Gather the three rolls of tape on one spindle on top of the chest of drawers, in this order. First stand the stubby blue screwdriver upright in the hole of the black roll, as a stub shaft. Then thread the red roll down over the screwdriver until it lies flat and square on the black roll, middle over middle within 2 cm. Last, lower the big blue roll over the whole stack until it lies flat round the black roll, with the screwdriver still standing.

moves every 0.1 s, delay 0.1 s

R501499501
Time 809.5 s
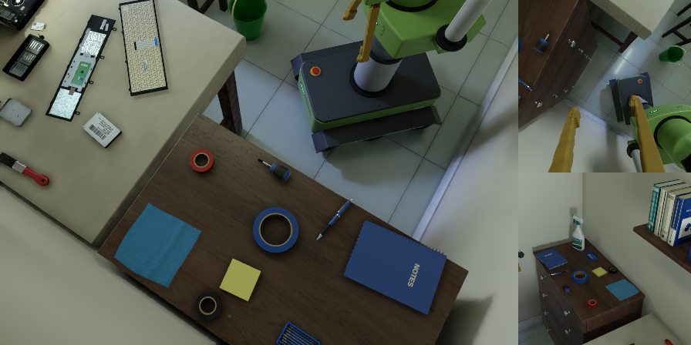C574 R552689383500600500478500598096e629582497

R498501496500502498500
R492505488499505496493
R484510478499508493500
R479514472498511489492
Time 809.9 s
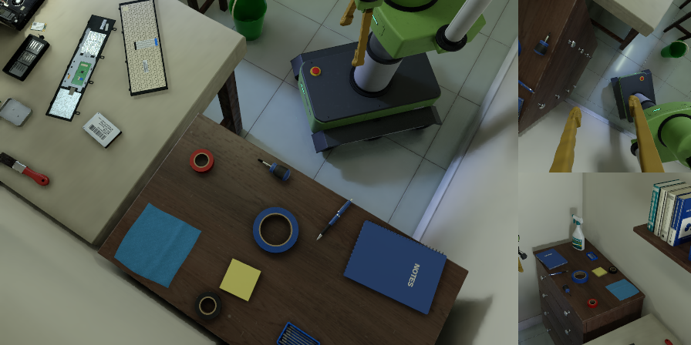C574 R549691380504600499483502599089e627581493

R475516467498514487500
R473516466498515487494
R474516466497514488500
R474516466497514488494
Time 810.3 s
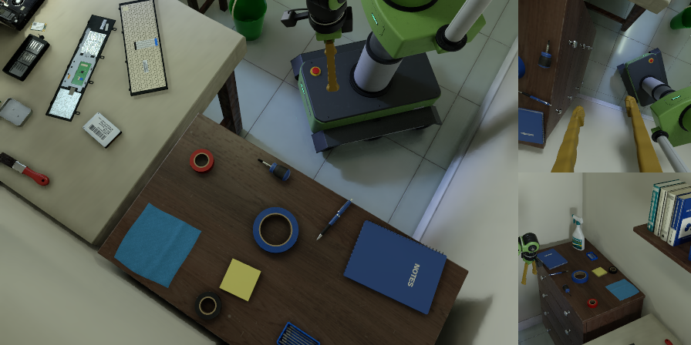C574 R538698366522597493504506600079e613579472

R474516466497514488500
R472517465497514488494
R472518465497514487500
R472519464498514487494
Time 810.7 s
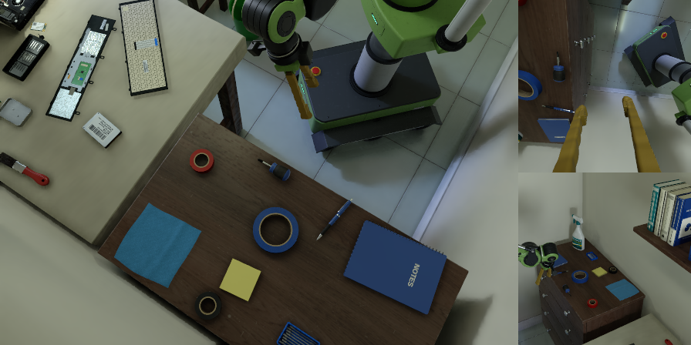C574 R526706351538591483526507596069e595583454

R472522463498514488500
R471524464497514489495
R472527465497512490500
R474530467498510491500
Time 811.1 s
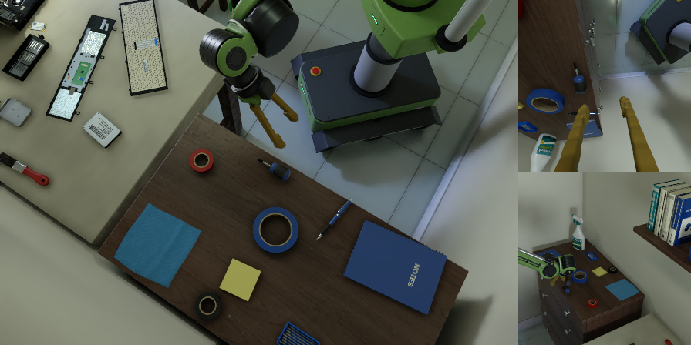C574 R513716336549582472545503589059e575591438

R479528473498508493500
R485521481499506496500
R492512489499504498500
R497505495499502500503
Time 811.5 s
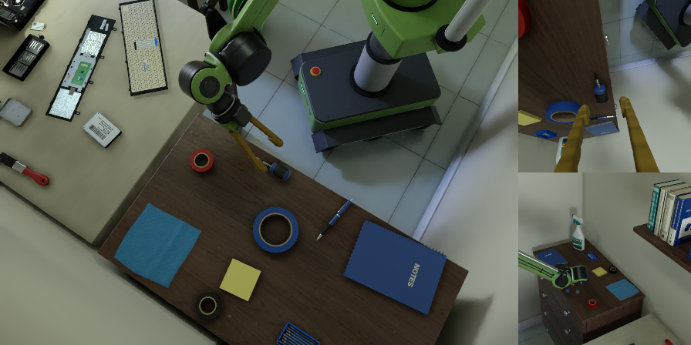C574 R505727325554577465554500584059e561602427

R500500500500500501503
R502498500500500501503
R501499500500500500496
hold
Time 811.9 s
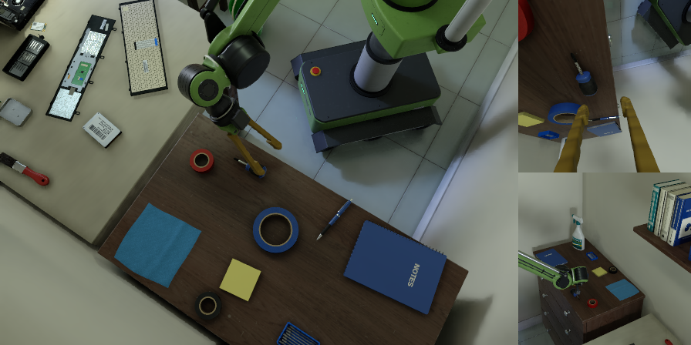C574 R504728324554577465555500583062e560603426

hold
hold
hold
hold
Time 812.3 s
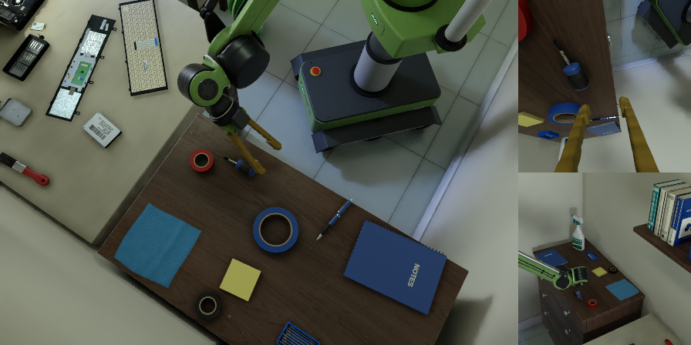C574 R504728325554577465555500584058e559603426

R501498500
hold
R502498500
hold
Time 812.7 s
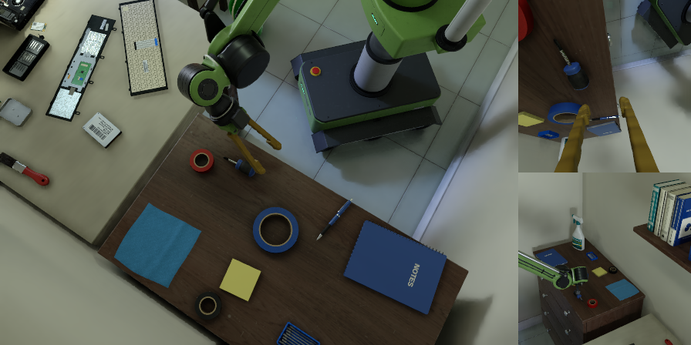C574 R504728325554577465555500584058e560603426

hold
hold
R491499501499499499500
R480499502499498498500
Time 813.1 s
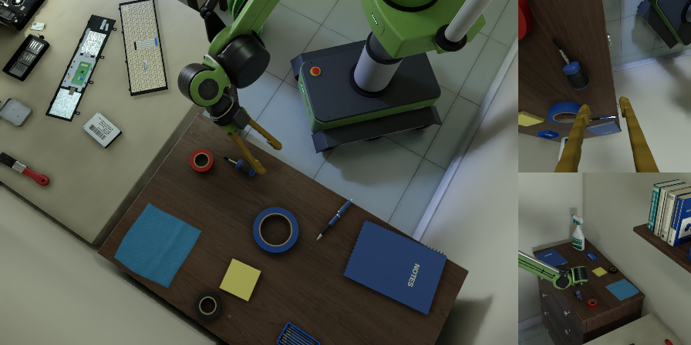C574 R504727325554576465555500584058e560603426

R467500503498497497500
R462501504498495496503
R463508503498495496503
R471515500498496497496
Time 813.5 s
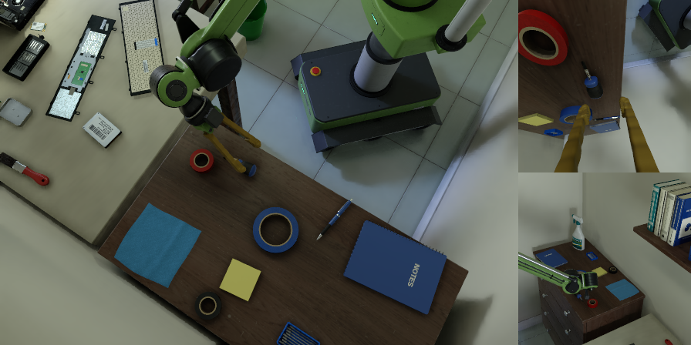C574 R490728326560573466550499587058e551610424

R491520496498498498500
R506522494
R511520494
R508514496
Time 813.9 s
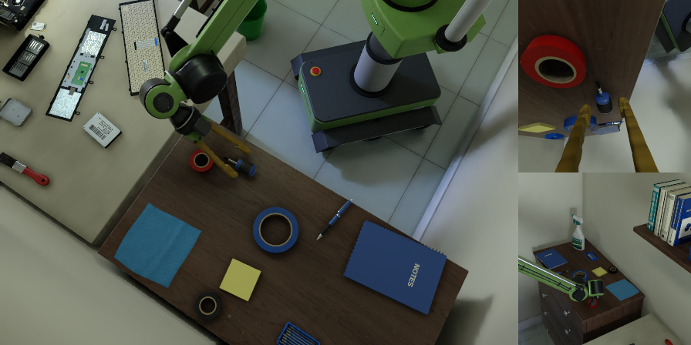C574 R487737324563570466548500588054e542618420

R505507498
hold
hold
R500499500500500501461
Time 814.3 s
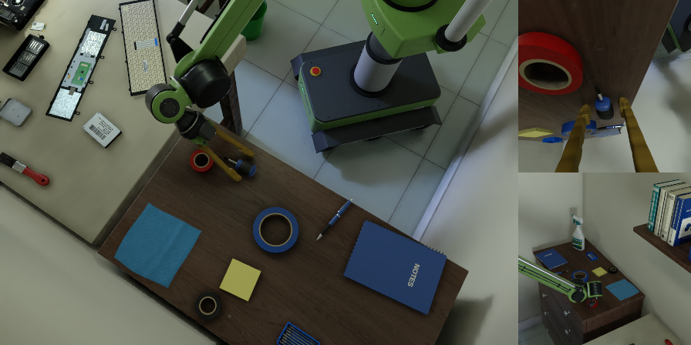C574 R488740323562570466548500588054e542620419

hold
R501498500500500500500
hold
hold
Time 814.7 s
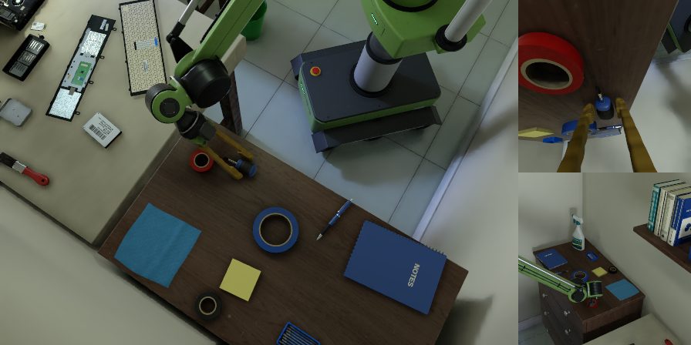C574 R488740323562571466548500588036e542619419

hold
hold
hold
hold
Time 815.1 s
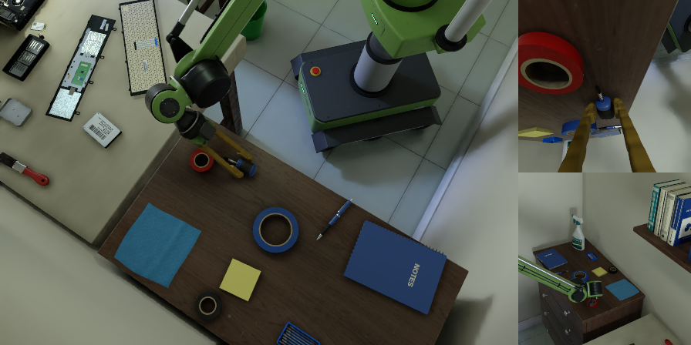C574 R488740323562571466548500588032e542619419

hold
R500490495501499503500
R498480488502498507500
R496472479503497512500
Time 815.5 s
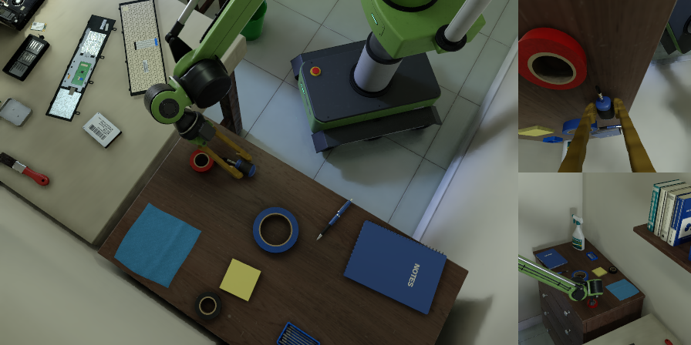C574 R487738322561573467547500588032e543619419

R494470473503497515500
R494476469503497517500
R493485468503497518500
R492493468504496518500
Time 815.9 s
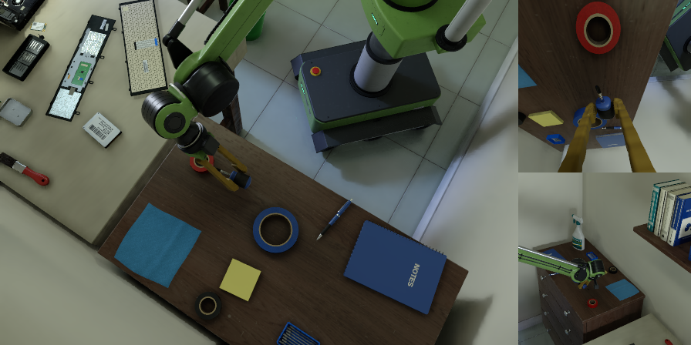C574 R485727310545586475541505591032e551614416

R492497468504496518500
R493498467503496519500
R493498467503496519500
R493498467504496519500
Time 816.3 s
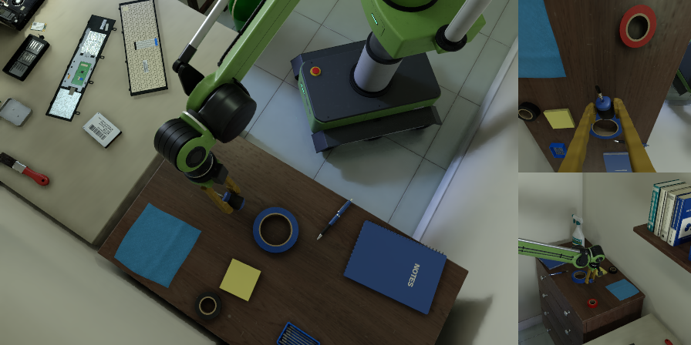C574 R481726297523596482533509594032e556615410

R492498467504496518500
R492497467503496518500
R492498468503496519500
R492497468504496519500
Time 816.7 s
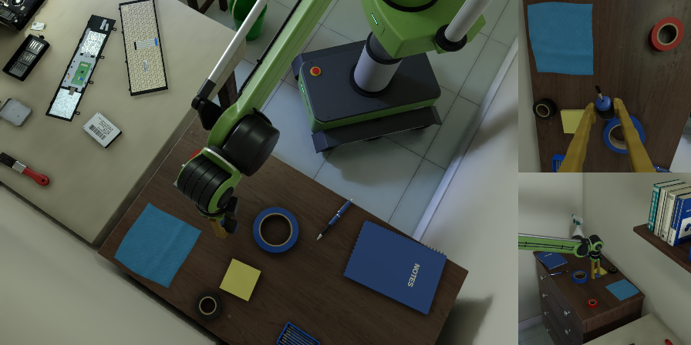C574 R477726283499599489525511596032e560619401

R492498467504496519500
R492498467504496518500
R492497467503496518500
R492497467503496519500
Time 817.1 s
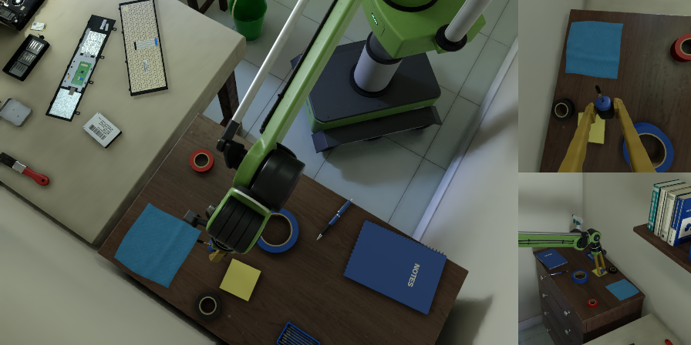C574 R474725269474596494516510598032e564625392

R492497467504496519500
R493497467504496519500
R493497467504496518500
R493498469504495518500
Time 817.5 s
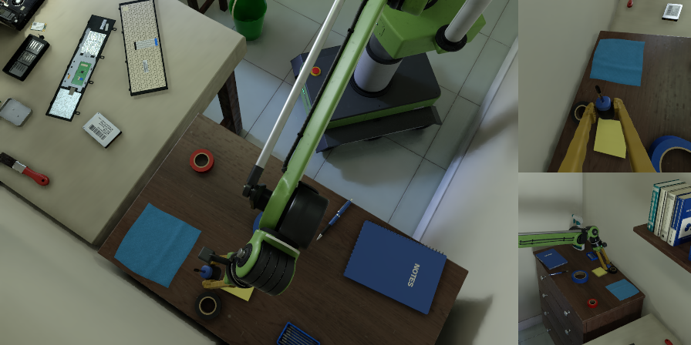C574 R470724254450587498508507599032e568635382

R493501471504495519500
R493505474504496519500
R495507477503496517500
R496507483503497514500
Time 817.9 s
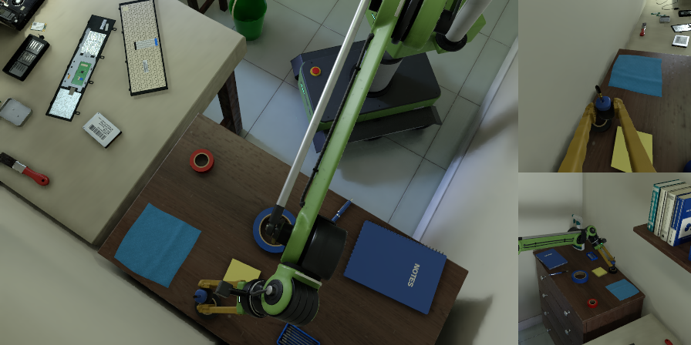C574 R467725242430571499500502600032e570648372

R499504490502498510500
R500502495
R501500499500499502500
hold
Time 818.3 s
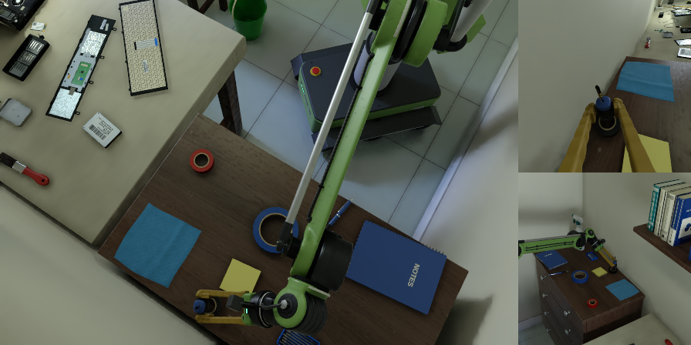C574 R466727238422562498498500600032e572655368

hold
R505502499498500500500
R508504498497500500500
R507507498
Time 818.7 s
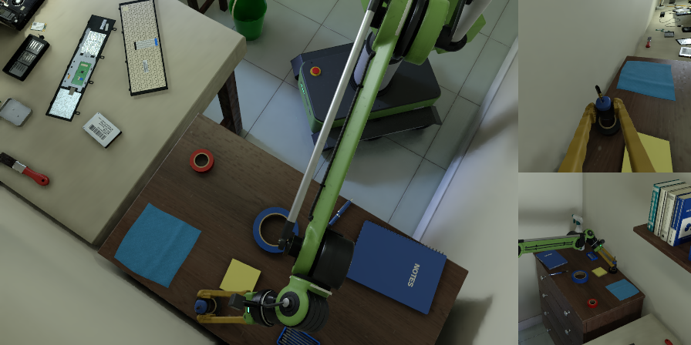C574 R467728238421562497497501600032e572654368

R503509499
R501510500
R501509501
R501505500
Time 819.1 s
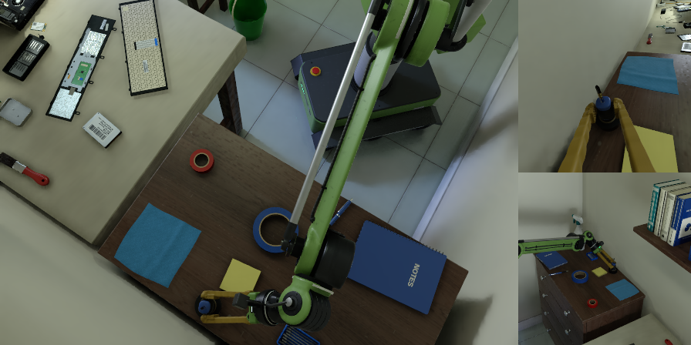C574 R468732238422562496497502600032e573655368

hold
hold
R501500500500500500522
R501499500500500500524
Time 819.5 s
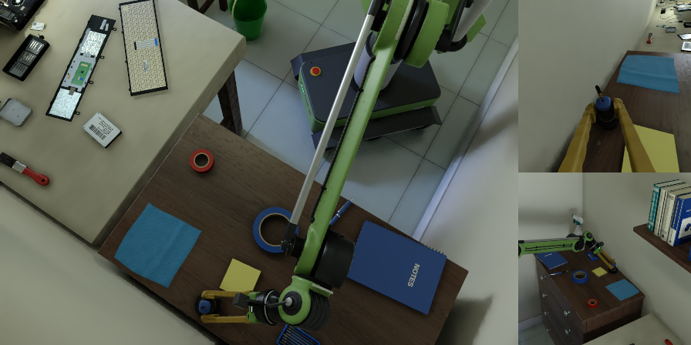C574 R468733238421562496497502600032e573656368

hold
R501498500
hold
hold
